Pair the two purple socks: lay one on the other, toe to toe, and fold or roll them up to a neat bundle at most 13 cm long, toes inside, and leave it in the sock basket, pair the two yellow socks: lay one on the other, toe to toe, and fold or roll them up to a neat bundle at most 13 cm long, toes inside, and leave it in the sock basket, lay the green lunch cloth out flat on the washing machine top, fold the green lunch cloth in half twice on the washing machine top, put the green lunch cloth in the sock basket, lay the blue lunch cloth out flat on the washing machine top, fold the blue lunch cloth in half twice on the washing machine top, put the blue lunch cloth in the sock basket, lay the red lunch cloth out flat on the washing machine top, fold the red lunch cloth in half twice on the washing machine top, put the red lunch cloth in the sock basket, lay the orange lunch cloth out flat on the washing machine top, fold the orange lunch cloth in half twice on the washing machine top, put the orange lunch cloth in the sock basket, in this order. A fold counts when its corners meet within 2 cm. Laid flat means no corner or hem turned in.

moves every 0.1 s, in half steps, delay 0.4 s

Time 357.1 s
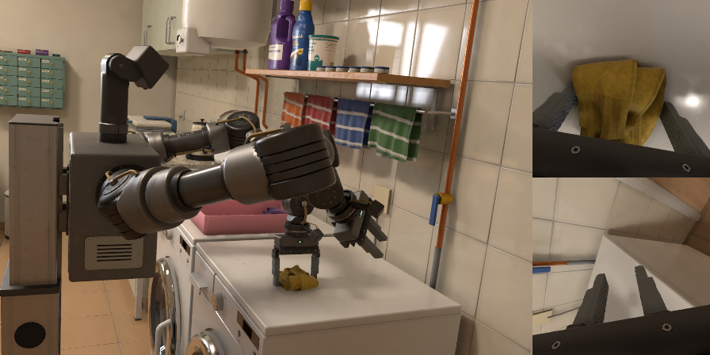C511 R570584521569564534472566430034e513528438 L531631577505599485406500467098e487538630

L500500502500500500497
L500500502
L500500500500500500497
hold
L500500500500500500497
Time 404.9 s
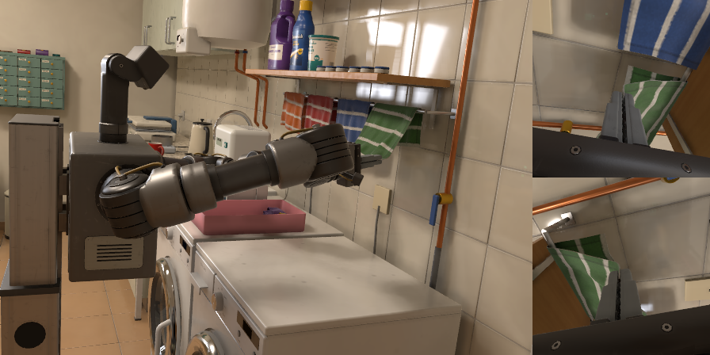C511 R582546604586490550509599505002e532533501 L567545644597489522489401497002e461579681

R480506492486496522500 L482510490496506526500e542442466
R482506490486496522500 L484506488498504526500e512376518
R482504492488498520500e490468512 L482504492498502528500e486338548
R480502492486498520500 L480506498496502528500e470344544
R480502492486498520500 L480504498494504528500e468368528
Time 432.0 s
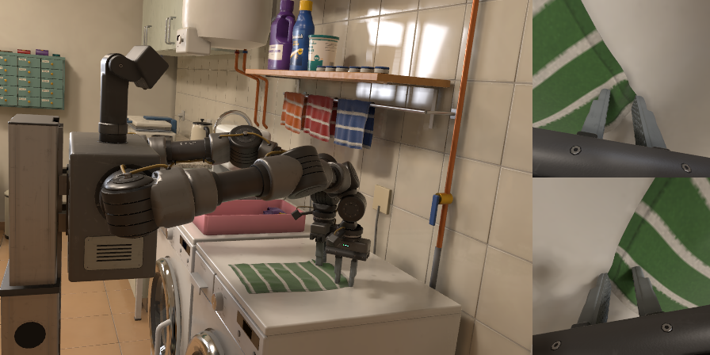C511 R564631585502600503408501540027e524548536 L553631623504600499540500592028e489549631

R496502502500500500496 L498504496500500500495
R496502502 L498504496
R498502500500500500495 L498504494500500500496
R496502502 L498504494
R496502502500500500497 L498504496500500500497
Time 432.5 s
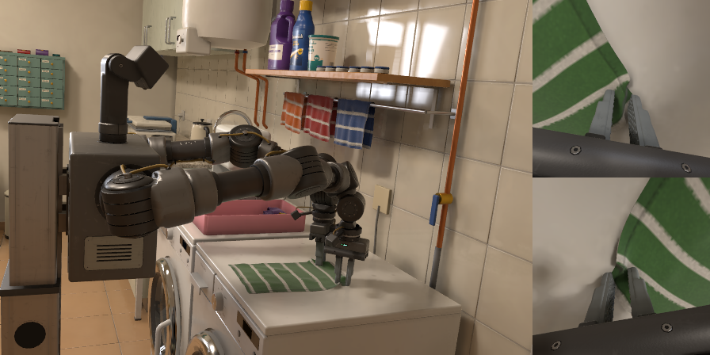C511 R563631585501600503408500540014e524548536 L552631622503600498540500592014e489548631

R496502502
R496502502 L498504496
R496502502 L498504496
R496502502 L498504496
hold
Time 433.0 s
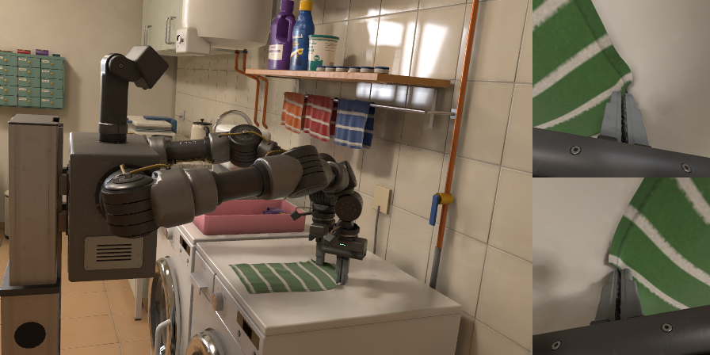C511 R562631586502600503408500540002e524548536 L552631620504600499540499592003e489548631

hold
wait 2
Le502512500
hold
R500500500 L498500500498502502500e502514500
R496494498498496500500 L496496500500504502500
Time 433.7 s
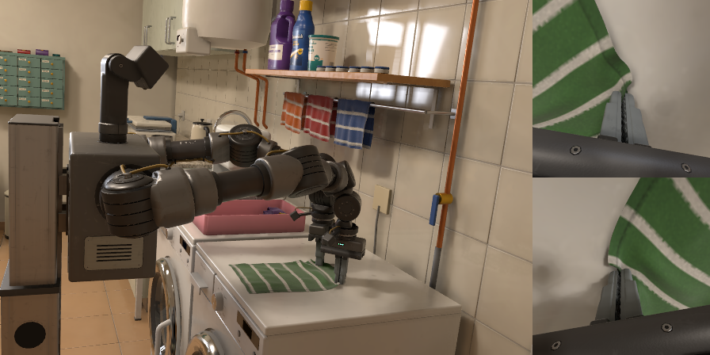C511 R562631586502600503408500540002e524548536 L551631620503600499540499592003e489548631

R492488496498494502500 L492488498500508504500
R488478496496490502500 L488478496502510504500
R486472494496486502500e494470498 L486472494502512504500
R482470494496484500500 L484472494502516502500e496482506
R482472494498484500500 L482472494502518502500e494482512
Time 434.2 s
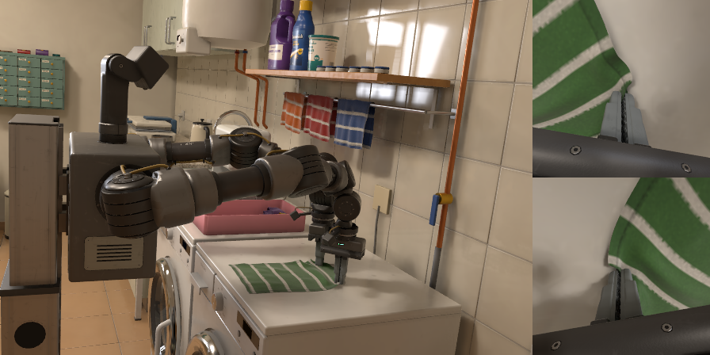C511 R561630586501600502408500539002e524547536 L551630620502600499541500591003e489549631

R480474494500482500500 L482472494500518500500e490474522
R480472492502480500500 L480470492500520498500e484460528
R476470492502478500500 L476470490498522498500e480454532
R474468490502476500500 L472470490498524498500e476450532
R470470490504474498500 L470470490498526496500e476454534
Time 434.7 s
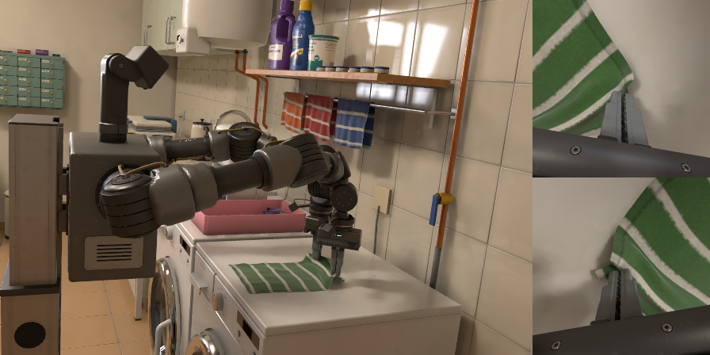C511 R557624585501600500404501527002e524539533 L547624618500600500553500585003e488544633

R470472490504472498500 L470472490498526496500
R472474490504472498500 L470474490498526496500
R472476490504474498500 L470478488498526496500
R472480490504476498500 L472478490500526494500
R472480490504476496500 L472480490500526494500
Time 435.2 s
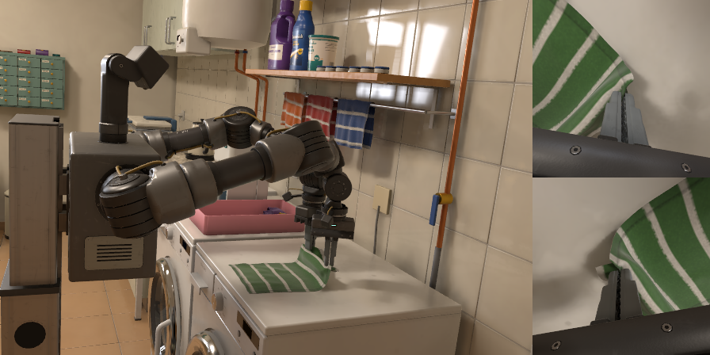C511 R552617583501600502400501509002e525533527 L542617616502600499568499574003e484534639

R472482488504474496500 L472480490500524494500
R472482488504476496500 L472482490500524494500
R472482490506476496500 L470484490500526494500
R472484490506476496500 L470484490500526494500
R472486490504474494500 L470486490500524494500
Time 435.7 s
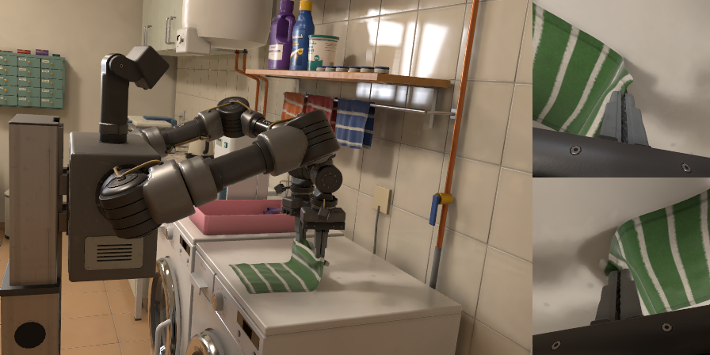C511 R544611580503600507401505484002e526526517 L534611613507600497584495555003e477527649

R472488490504474494500 L470490490500524492500
R470492490506476494500e498484472 L470492490498524492500
R470498490506476494500 L470496490500524492500e480488522
R470502488506476494500 L470500490500524490500e480490522
R470506488506476492500 L470506488502524490500
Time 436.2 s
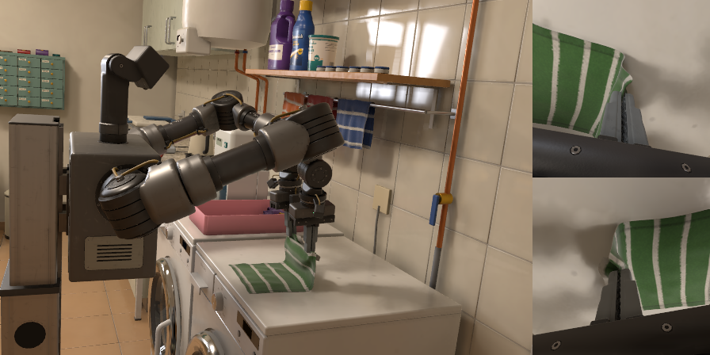C511 R537607578506599512407509465002e526523510 L527607611512599495592491537003e473524653

R470510488508474490500 L468510488500526488500
R470514490508474490500 L468514490500526488500
R468518490508474490500 L468518490502526488500
R468520490508476490500 L468520488502524486500
R470522488508478490500 L470522488502522486500
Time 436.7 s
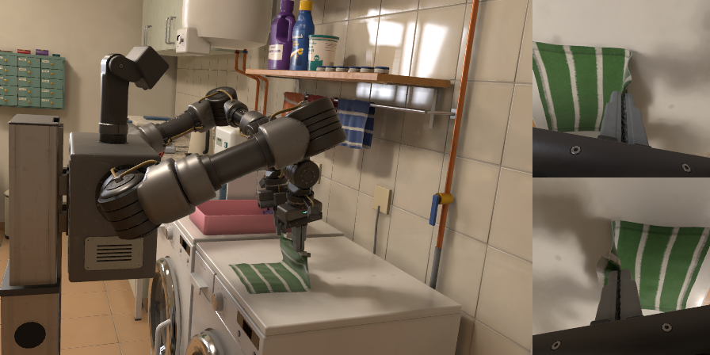C511 R529607575509598520419519445002e526521502 L519607608520598492597482515003e468522661

R472522488508478490500 L472522490502522488500
R472522490506480490500 L472522490502520490500
R474522490506482490500 L472522490502518490500
R474522492506484490500 L474524490502516488500
R474526492506484492500 L474526490502516488500
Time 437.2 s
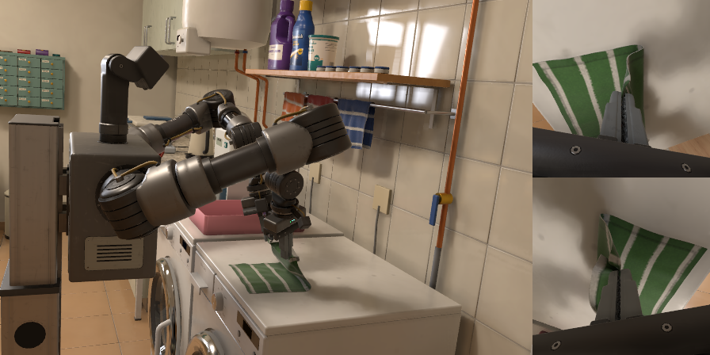C511 R521612573513595529434530431002e528524497 L511612605529595488595470493003e466525666

R474530490504484492500e506516506 L472528490502516490500
R476530490504484490500 L472530492502516490500
R474530492506484490500 L474530492502516490500e508520500
R476530492506486492500 L478530492502514490500
R480526492504488492500 L480526490504512492500
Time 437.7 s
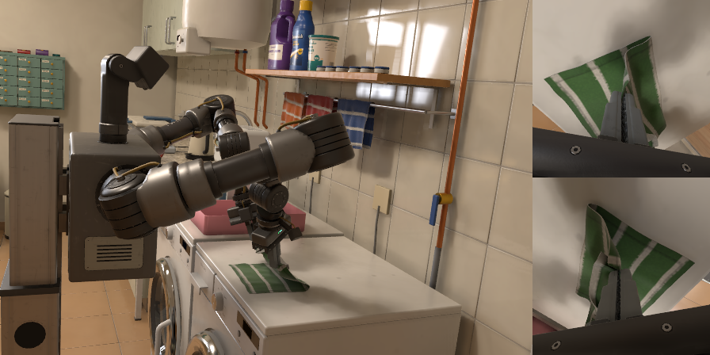C511 R515618570516592536448539424002e530528497 L504618602536592484590461478003e467530668

R484520494502490494500 L484520492502510492500
R488514496502494494500 L488514496
R492510498 L492510500500502498500
hold
hold
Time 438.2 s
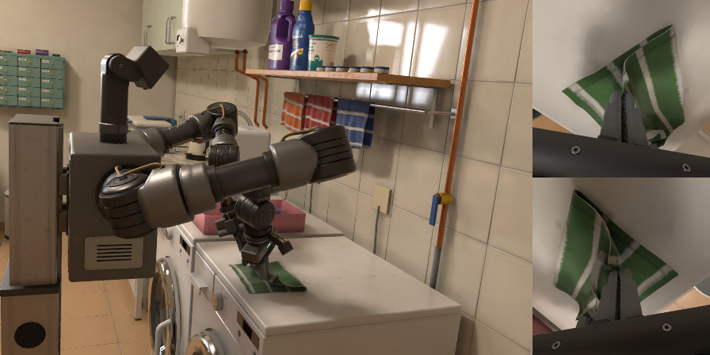C511 R509625568518589542462545420002e532534499 L498625600541589482583455467003e469535668

hold
hold
hold
R500502500 L500502500
R498506498 L500506502
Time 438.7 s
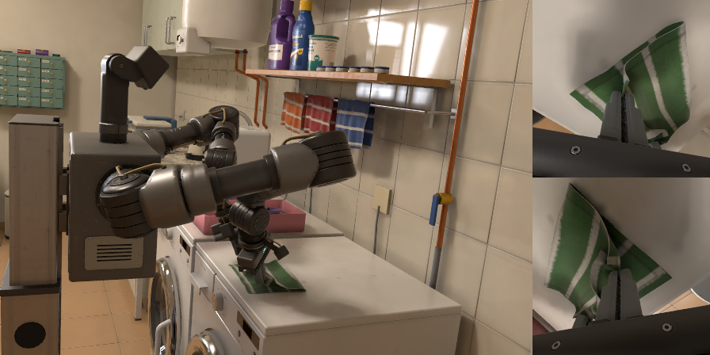C511 R508627568519588543464547419002e532535500 L497627600543588481581453465003e470537668

R498510496 L498510504
R496512494 L498512504
R496510496 L498512504
R496508496500498500511 L500508502500500498510
R500504500 L502502500
R502498504500500500519 L504500498500502500519
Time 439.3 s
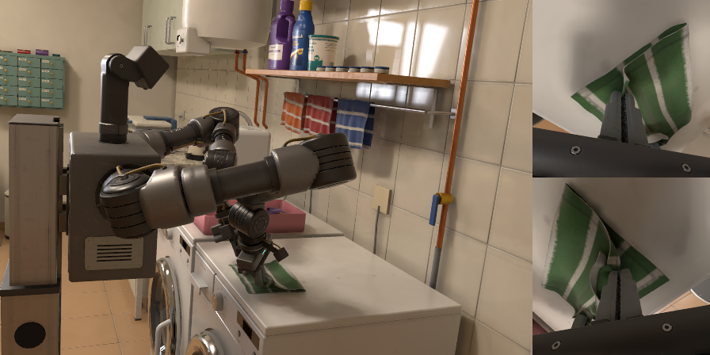C511 R507629567519588543464547419002e533537500 L497629601542589481581454465003e470539668

R504498510 L510498496
R508500512498500500514 L512500498502500502514
R510496518 L518496496
R508498514498500500514 L516498496502500502514
R508496514 L516496494
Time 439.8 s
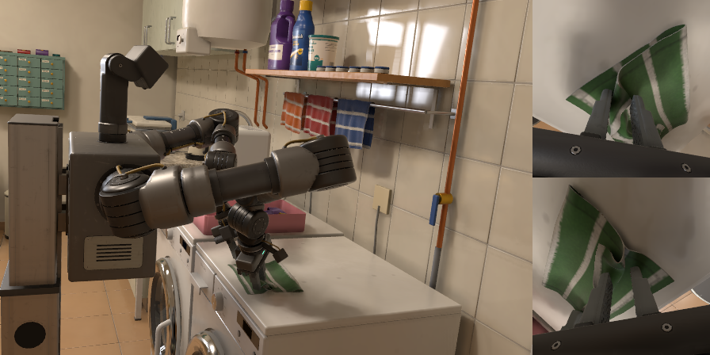C511 R507628568519588543464547419024e533537501 L498628600543588480581452465025e470539669

R506500510 L510500498
hold
R502500502 L504500498
hold
hold
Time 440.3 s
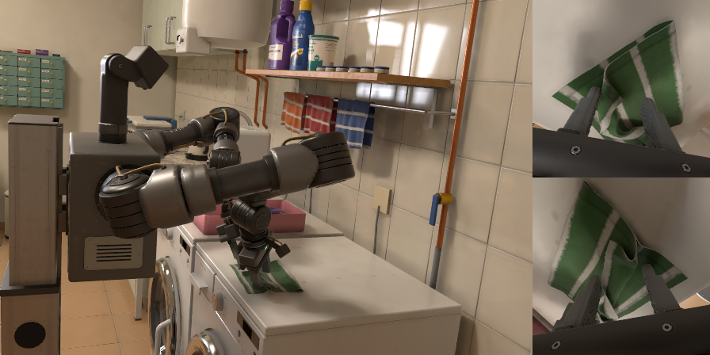C511 R509627572519589542464546419050e532536502 L501627599543588481581453465050e471538667

hold
L498500502
L494500504
L490500506
L486498510
L482498512
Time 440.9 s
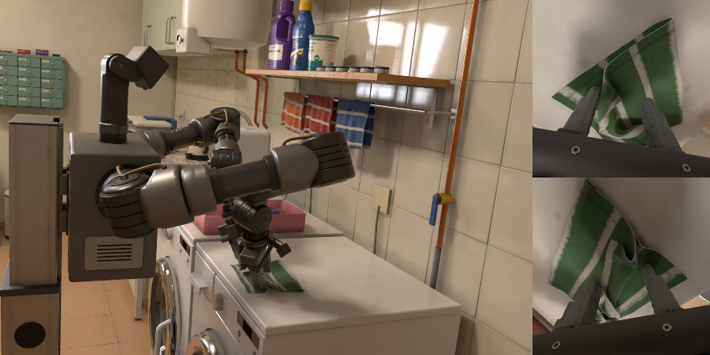C511 R509627572519588542464547419050e532536502 L501627599543588481581453465050e471538667

L480496514
L480496514
L482496516
L482496516
L484496516
